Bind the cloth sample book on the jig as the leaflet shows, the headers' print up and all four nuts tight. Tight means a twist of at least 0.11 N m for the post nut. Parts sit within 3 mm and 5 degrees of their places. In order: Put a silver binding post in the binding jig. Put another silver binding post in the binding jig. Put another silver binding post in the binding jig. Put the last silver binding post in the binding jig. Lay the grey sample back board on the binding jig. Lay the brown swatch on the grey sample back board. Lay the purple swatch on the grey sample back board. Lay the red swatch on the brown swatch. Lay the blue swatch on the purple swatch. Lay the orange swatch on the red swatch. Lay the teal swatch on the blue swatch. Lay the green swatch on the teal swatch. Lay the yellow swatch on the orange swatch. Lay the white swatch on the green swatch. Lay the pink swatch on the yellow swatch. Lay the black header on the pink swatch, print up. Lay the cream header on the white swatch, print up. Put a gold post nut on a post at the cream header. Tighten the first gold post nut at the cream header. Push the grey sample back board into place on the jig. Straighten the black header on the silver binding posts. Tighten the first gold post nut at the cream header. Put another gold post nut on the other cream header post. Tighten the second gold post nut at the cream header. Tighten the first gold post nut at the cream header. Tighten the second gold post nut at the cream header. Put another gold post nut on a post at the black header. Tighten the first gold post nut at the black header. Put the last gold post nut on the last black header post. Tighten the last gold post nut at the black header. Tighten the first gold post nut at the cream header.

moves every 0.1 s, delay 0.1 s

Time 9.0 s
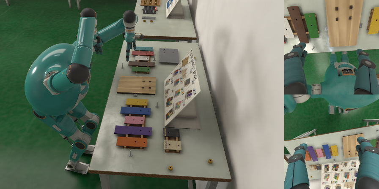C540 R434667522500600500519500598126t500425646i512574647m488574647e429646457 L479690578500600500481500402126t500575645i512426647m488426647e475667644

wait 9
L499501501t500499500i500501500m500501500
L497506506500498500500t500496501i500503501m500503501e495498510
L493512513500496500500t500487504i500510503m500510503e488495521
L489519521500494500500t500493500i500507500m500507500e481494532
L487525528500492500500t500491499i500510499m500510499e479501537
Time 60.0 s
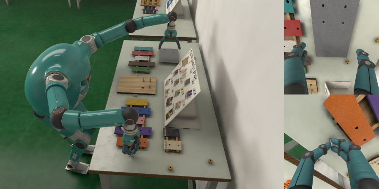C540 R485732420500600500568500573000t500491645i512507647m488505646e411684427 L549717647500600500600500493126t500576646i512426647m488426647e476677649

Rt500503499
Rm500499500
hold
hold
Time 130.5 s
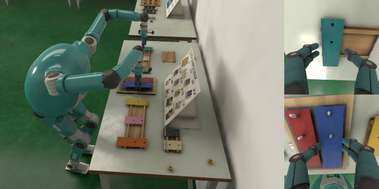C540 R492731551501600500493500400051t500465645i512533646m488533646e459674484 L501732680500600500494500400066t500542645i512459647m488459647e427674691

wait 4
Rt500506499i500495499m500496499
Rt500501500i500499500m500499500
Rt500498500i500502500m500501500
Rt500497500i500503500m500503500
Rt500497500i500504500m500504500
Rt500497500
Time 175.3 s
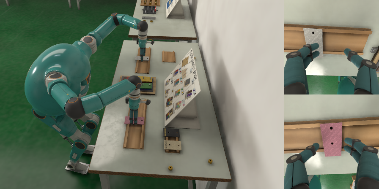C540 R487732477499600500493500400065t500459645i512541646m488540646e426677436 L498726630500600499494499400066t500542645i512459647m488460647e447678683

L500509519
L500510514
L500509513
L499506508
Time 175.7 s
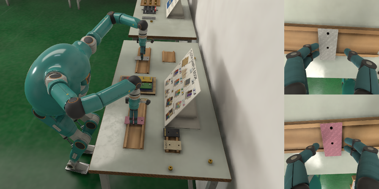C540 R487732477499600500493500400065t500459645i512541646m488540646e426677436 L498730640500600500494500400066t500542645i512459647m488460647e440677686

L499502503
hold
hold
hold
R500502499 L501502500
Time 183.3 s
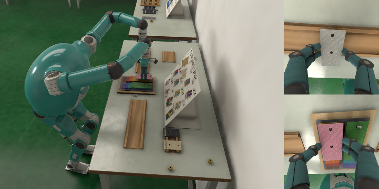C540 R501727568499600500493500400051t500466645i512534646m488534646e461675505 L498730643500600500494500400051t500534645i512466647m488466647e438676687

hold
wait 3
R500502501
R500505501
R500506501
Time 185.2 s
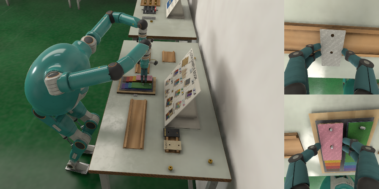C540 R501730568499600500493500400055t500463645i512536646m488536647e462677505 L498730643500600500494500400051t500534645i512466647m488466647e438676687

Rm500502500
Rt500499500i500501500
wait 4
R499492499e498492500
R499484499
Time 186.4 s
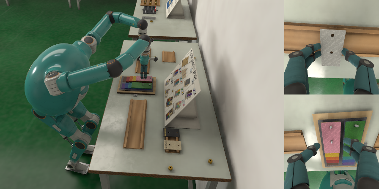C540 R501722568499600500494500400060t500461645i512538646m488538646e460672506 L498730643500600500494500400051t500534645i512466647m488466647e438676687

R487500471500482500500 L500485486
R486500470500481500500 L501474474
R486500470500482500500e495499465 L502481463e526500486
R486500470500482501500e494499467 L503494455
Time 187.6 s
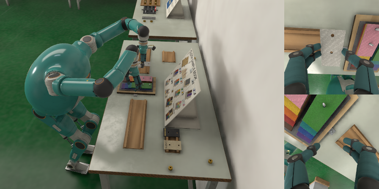C540 R483720530500600499569500428060t500461645i512538646m488538646e451673464 L499722597500600500494500400051t500534645i512466647m488466647e469679663

R487499470500482501500 L501500453500500500500e521499462
R487500471500482501500 L501501454
R486500471500481500500 L501501454
R485499471500481500500 L501500453
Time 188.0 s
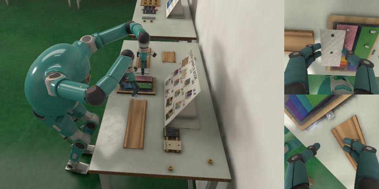C540 R477720517500600500586500450060t500461645i512538646m488538646e444675452 L500722576500600500494500400051t500534645i512466647m488466647e478679646

R485500471499482500500e477500477 L501501453
R486500471499482500500e476499478 L501503457
R486499471500482501500 L501505472
R486499471500482501500 L501505486
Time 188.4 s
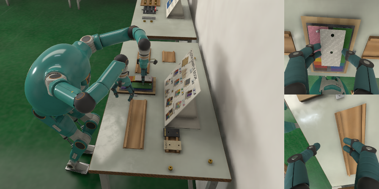C540 R470720504501600499597499476060t500461645i512538646m488538646e433676441 L500723556499600501494501400051t500534645i512466647m488466647e484679627

R485500471500482500500 L500507493
R486499471500482500500 L500506494
R487499470500481500500 L500504496
R487499470499481501500
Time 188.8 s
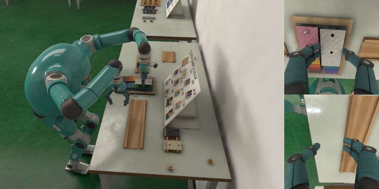C540 R464719491501600500600499504060t500461645i512538646m488538646e421677432 L500726551500600500494500400051t500534645i512466646m488466647e484680623

R486500471499482501500
R486500471500482500500
R486499471500481500500
R487500473500483500500
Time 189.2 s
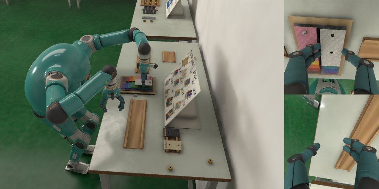C540 R458719478501600500595500532060t500461645i512538646m488538646e406677426 L500726551500600500494500400051t500534645i512466646m488466647e484680622

R492500484500490500500
hold
R500500500499499501500
hold
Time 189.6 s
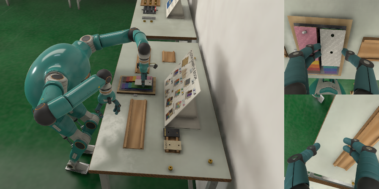C540 R454719471501600500588499547060t500461645i512538646m488538646e397676424 L500726551500600500494500400051t500534645i512466646m488466647e484680622

R500500500500500500500
hold
hold
L500501499
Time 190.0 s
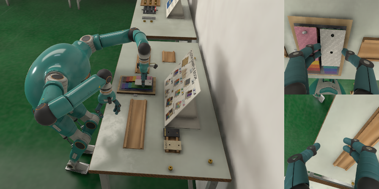C540 R454719471500600499588500547060t500461645i512538646m488538646e398676424 L500726551500600500494500400051t500534645i512466646m488466647e484680622

L500502499
L500502500
hold
L500501501
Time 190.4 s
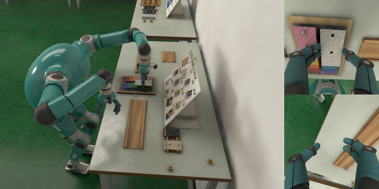C540 R454719471500600499588500547060t500461645i512538646m488538646e398676424 L500726550500600500494500400051t500534645i512466646m488466647e484681622

L500502500
L500502500
L500502500
hold
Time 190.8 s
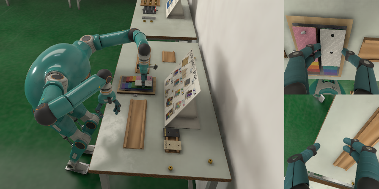C540 R454719471500600499588500547060t500461645i512538646m488538646e398676424 L500727550500600500494500400051t500534645i512466646m488466647e484681622

hold
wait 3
L500502500
L500504500
L500504501
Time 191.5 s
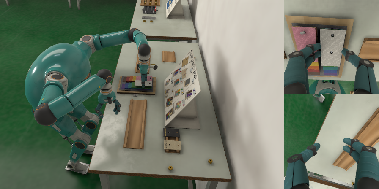C540 R454719471500600499588500547060t500461645i512538646m488538646e398676424 L500728551500600500494500400051t500534645i512466646m488466647e484681623

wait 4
Lt500494499i500504499m500505499
Lt500501500i500501500m500501500
Lt500502500i500499500m500498500
Lt500503500i500497500m500497500
Lt500502500i500496500m500496500
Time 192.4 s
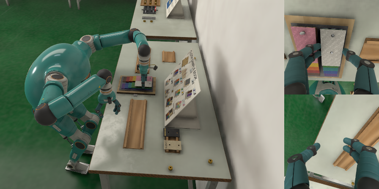C540 R454719471500600499588500547060t500461645i512538646m488538646e398676424 L500729551500600500494500400055t500537646i512465647m488465647e485682623

Lt500502500
hold
hold
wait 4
R495500497500492500500t500498500i500502500m500502500 L501492500
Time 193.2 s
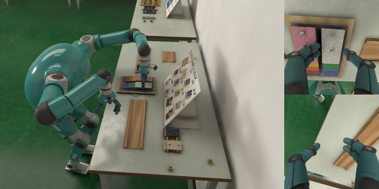C540 R454719471500600499588500547060t500461645i512538646m488538646e398676424 L500729551500600500494500400060t500539646i512462646m488462647e485682623

R490500494500484500500t500497500i500503500m500503500 L501484500
R488500493500481500500t500497500 L499482499
R489500493500481500500t500496500i500504500m500503500 L499484501i500501500m500501500
R489500493500481500500 L500491508
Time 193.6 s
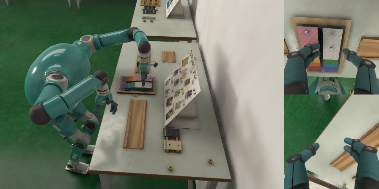C540 R450719468501600499575500566065t500458645i512540646m488541646e393675424 L500722551500600500494500400060t500539646i512462646m488462647e484679622

R489500493500481500500t500497500i500503500m500503500 L500497516t500499500
R489499493500480500500i500502500 L499498525t500495500i500503500m500503500
R489499493500480500500t500497500i500503500m500503500 L498497532t500498500i500502500m500502500
R489500494500481500500m500503500 L499498534t500496500i500503500m500503500
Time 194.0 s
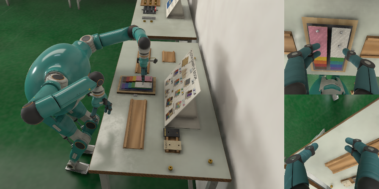C540 R445719465501600500552500585071t500455645i512543646m488543646e385674424 L500720559500600500494500400056t500537646i512464647m488463647e483678628

R489500494500481500500t500497500i500503500m500503500 L499499534t500499500i500501500m500501500
R489500493500481500500 L499500535t500500499
R489501493500481500500t500497500i500503500m500503500 L499500536t500499500m500501500e488498531
R489501493500481500500 L499499535t500499500i500501500e486497531
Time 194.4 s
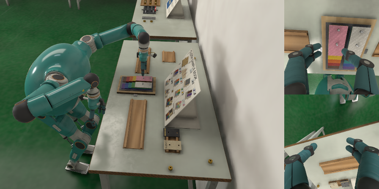C540 R440719462501600500525500597076t500452645i512546646m488546647e377672425 L499720574500600500494500400053t500535645i512465647m488465647e480679643

R489501493500481500500t500497500i500503500m500504500 L499499534t500500501i500501500
R489501493500481501500e486501502 L500499535t500497500i500503500m500503500
R489501493500481501500t500497500i500503500m500503500e486502502 L501499535t500499500
R489500492500481500500e484500503 L500500535t500496499m500503499
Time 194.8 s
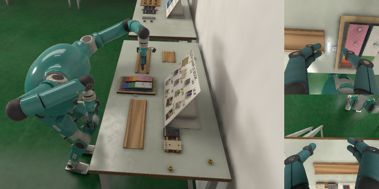C540 R435720460501600501496499600083t500450645i512549646m488550647e369671426 L499720590500600500494500400050t500534646i512466647m488466647e473678656

R489500493499481500500t500497500i500503500m500503500 L499500535t500499500i500502500m500502500
R489500493499481500500i500503500 L499499535t500496499i500503499m500503499
R489500493500481500500t500498500i500503500m500503500 L499499535t500500501i500501500m500500501
R489500494500481500500t500498500i500503500 L498499534t500497500i500503500m500503500
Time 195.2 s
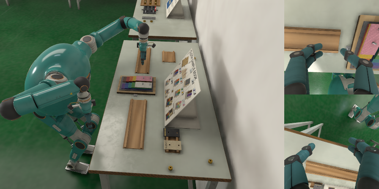C540 R430719456501600500467500594088t500447645i512552646m488552647e362671427 L499719606500600500494500400045t500531645i512469646m488469646e465678668

R489501494500481500500t500497500i500503500m500503500 L498499534t500501500i500499500m500500501
R489501493500481500500 L498499535t500496499i500503500m500503499
R489501493500481500500t500497500i500503500m500503500 L499499535t500499500i500500501m500501500
R489501494500481500500 L499499534t500496500i500503500m500503500
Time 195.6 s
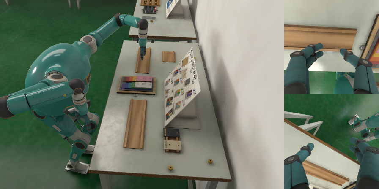C540 R425720453501600501441500581094t500444645i512555647m488555647e355671430 L498719621500600500494500400042t500529645i512470646m488471647e455678677

R491500494500482500500e490505502 L500500533t500500501m500501500
R495500496500489501500e496505500 L500500527t500501500
L501500519
L501500510t500501500
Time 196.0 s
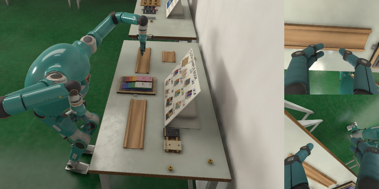C540 R422720451500600501426499567097t500442645i512557647m488556647e351673431 L498719634500600500494500400039t500529645i512472646m488472647e445676683

R500500500
hold
hold
R500499500 L500499500
R500495500499500499500e496488504 L500495499e501496500
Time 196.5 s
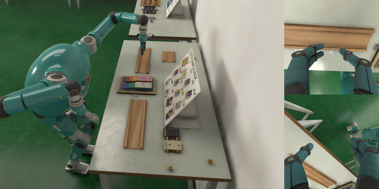C540 R422720451500600501426499567097t500442645i512557647m488556647e351673431 L498719636500600500494500400040t500529645i512472646m488472646e444676684

R499488500e494473508 L500487499e501492500
R499480500e494466508 L500479500e502488500
R500474500e496466507 L499474500e502487499
R500475500e497470505 L499475500500500499500e502488499
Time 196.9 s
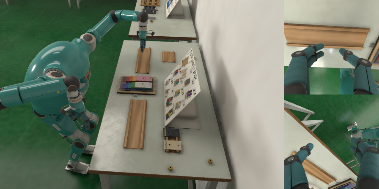C540 R422713451501600500426501567097t500442645i512557647m488556647e349664434 L498711635500600500494500400040t500529645i512472646m488472646e445673684

R500479500500500499500e497474503 L500478500e501488500
R500481501e497474502 L500480500e501485499
R500480500e499473501 L500480500e501484499
R500479500e499472501 L500480500e501485499
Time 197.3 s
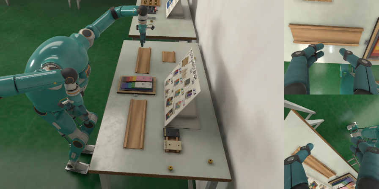C540 R422703452502600500426501567097t500442645i512557647m488556647e348651435 L498701635501600500494500400040t500529645i512472646m488472646e445667684

R500480500e499472500 L500481500e501485498
R500483500e501473499 L500484500e501486498
R501489500500500501500e503474498 L501490500500500501500e500488498
R501498500e504483499 L501500500e502498498
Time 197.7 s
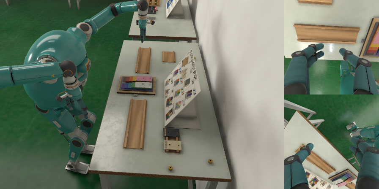C540 R422695452502600500426501567097t500442645i512557647m488556647e348639435 L498693635501600500494500400040t500529645i512472646m488472646e446661683

R501502500501500501500e502494500 L501504500500500501500
L500502500
hold
hold
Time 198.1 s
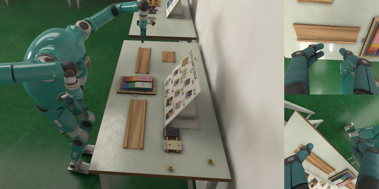C540 R422695452500600501426499567097t500442645i512557647m488556647e349634435 L499694635499600500494500400040t500529645i512472646m488472646e446661682

hold
B502498504
B506493510
B511487518
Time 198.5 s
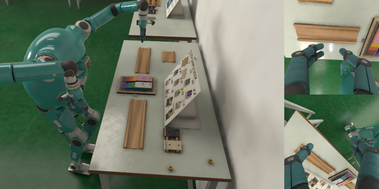C540 R423695452500600501425500566097t500442645i512557647m488556647e350634435 L498694636500600500495500400040t500529645i512472646m488472646e446660682

B516482526
B521478533
B524475538
B527472543
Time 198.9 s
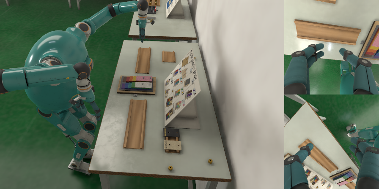C540 R439695447500600501420500560097t500442645i512557647m488556647e364634425 L497694637500600500503500400040t500529645i512472646m488472646e442660679

B530469547
B532467550
B533466552
B533466553
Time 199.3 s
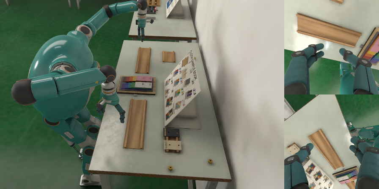C540 R466695442500600501412500547097t500442645i512557647m488556647e395634410 L496694639500600500518500402040t500529645i512472646m488472646e435660673

B532466551
B531468549
B529470546
B526473542
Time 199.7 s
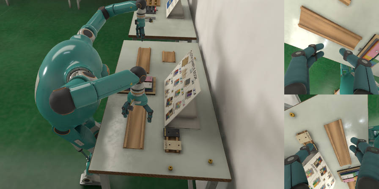C540 R496695442500600501406499533097t500442645i512557647m488556647e430634399 L495694641500600500533500406040t500529645i512472646m488472646e429660665

B523476536
B519480530
B514484523
B509489516
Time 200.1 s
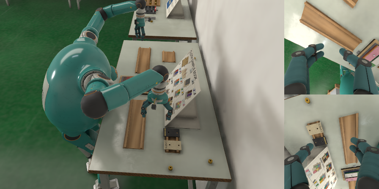C540 R516695444500600501403499523097t500442645i512557647m488556647e457634395 L494694642500600500543500410040t500529645i512472646m488472646e425660659

B505495508
hold
hold
hold
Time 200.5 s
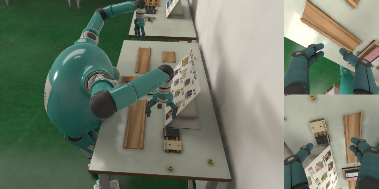C540 R520695445500600501402499521097t500442645i512557647m488556647e465634394 L493694643500600500545500411040t500529645i512472646m488472646e425660657

hold
hold
hold
hold
R503506502500499500500
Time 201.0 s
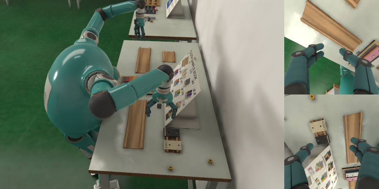C540 R519695445500600501402500521097t500442645i512557647m488556647e464634394 L493694643500600500545500411040t500529645i512472646m488472646e425660657

R508514504500498500500
R512522506500497500500
R515527508500496500500t500499500m500501500
R516530509500495500500
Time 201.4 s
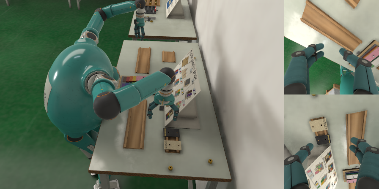C540 R523701447500600501402499518097t500442645i512557647m488556647e469636394 L493694643500600500545500411040t500529645i512472646m488472646e425660657

R517530509500495500500
R517530509500495499500
R516530509500496499500
R513524507500497500500
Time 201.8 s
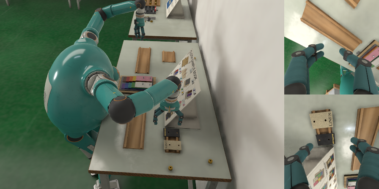C540 R530714451499600501401499510098t500442645i512557647m488557647e481642395 L493694643500600500545500411040t500529645i512472646m488472646e425660657

R509519505499497500500
R507519505
R507521505
R506522505
